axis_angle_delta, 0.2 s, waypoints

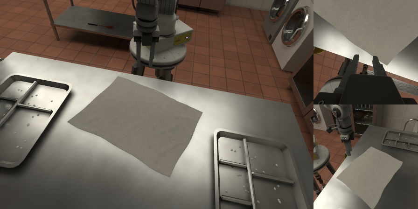R 307 -301 141, 0 0 -100, -48 -88 0, 33. Camera 779 -623 577, -49 43 -76, 57 82 9

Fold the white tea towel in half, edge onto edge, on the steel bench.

position: -3.2 -2.7 -1.8; rotation: 0.00 0.00 -1.00 9.5; gripper: 2.4
